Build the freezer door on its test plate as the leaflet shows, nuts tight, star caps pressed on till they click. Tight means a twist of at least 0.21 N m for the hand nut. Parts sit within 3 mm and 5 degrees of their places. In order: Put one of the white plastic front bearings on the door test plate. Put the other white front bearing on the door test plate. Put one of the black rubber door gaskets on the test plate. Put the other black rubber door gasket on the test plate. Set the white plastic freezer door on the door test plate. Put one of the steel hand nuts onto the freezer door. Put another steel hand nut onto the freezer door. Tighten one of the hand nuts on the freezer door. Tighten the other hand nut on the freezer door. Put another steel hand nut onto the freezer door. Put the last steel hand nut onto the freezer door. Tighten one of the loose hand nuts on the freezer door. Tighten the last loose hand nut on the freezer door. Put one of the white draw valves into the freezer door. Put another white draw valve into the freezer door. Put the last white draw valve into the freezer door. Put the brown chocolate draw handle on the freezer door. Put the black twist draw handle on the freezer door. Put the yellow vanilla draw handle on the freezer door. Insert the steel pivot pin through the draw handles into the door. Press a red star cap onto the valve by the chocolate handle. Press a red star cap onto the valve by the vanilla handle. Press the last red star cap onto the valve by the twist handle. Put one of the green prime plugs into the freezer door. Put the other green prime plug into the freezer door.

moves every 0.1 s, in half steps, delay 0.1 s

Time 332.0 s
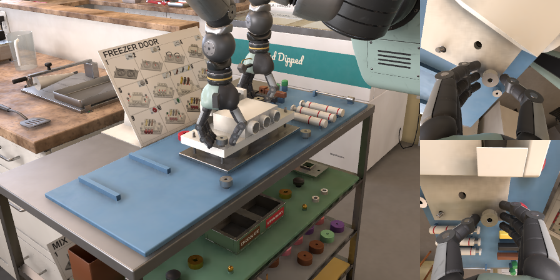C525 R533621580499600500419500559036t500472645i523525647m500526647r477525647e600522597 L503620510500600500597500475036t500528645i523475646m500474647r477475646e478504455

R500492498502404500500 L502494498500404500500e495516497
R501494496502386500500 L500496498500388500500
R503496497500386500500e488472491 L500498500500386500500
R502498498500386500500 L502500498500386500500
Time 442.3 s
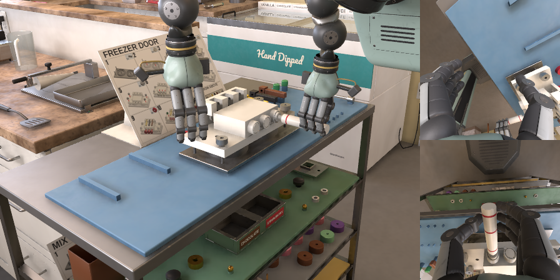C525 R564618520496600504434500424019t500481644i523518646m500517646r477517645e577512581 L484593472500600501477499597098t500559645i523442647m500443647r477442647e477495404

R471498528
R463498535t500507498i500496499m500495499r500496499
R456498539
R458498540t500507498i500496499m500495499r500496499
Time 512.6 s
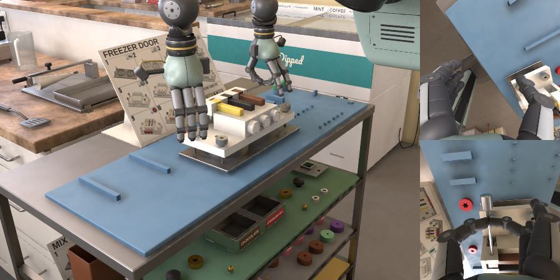C525 R537611585500600500575501433000t500489629i523578645m500506631r477578645e604510598 L484593472500600501477499597098t500559645i523442647m500443647r477442647e477495404

hold
hold
hold
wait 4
R495498493
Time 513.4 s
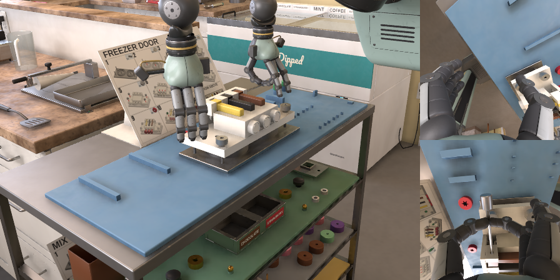C525 R537611585500600500575501433000t500489629i523578645m500506631r477578645e603510598 L484593472500600501477499597098t500559645i523442647m500443647r477442647e477495404

R487498483
R483498478
R481496475
R483496478
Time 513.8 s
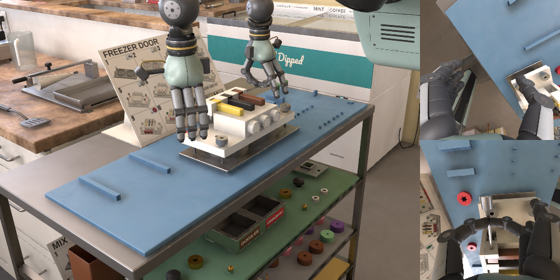C525 R533611581500600500575501433000t500489629i523578645m500506631r477578645e599510596 L484593472500600501477499597098t500559645i523442647m500443647r477442647e477495404

R484498478
R486498478
R486498480
R489498485
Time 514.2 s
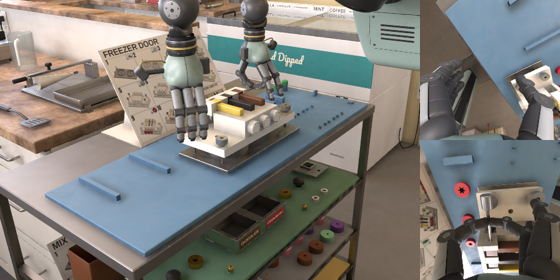C525 R529611576500600500575501433000t500489629i523578645m500506631r477578645e595511594 L484593472500600501477499597098t500559645i523442647m500443647r477442647e477495404

R492496488
R497496493
hold
hold
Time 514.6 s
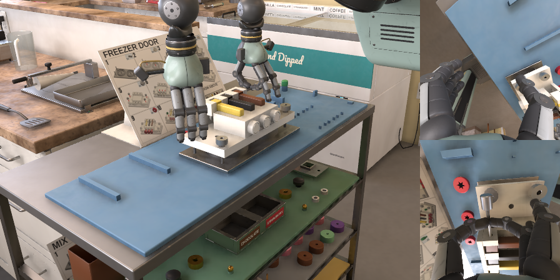C525 R527611575500600500575501433000t500489629i523578645m500506631r477578645e593511593 L484593472500600501477499597098t500559645i523442647m500443647r477442647e477495404

Rt500503499m500493495
Rt500501500m500498499
Rt500499500m500501500
hold
Rt500499500m500501500
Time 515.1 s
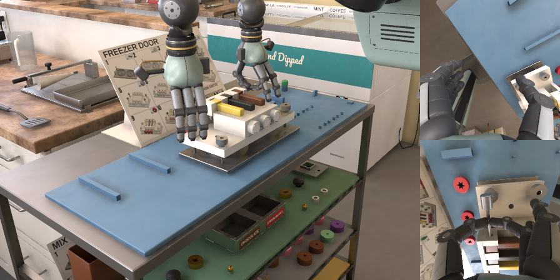C525 R527611575500600500575501433000t500488629i523578645m500506631r477578645e593511593 L484593472500600501477499597098t500559645i523442647m500443647r477442647e477495404

Rt500497500i500509495m500505500r500509495
Rt500493500i500514492m500509500r500515491
Rt500490501i500514492m500511500r500519488
Rt500489500i500513491m500512500r500515490
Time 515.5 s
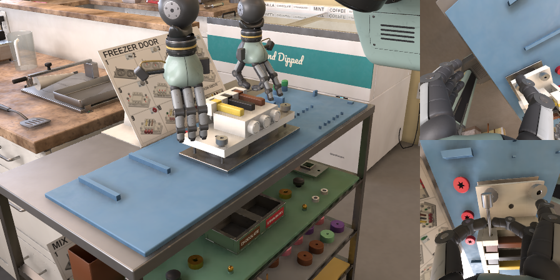C525 R527611575500600500575501433013t500483629i523590639m500514631r477591638e593511593 L484593472500600501477499597098t500559645i523442647m500443647r477442647e477495404

Rt500493500i500511492m500508500r500511492
Ri500509493
Rt500499500
Rr500502498
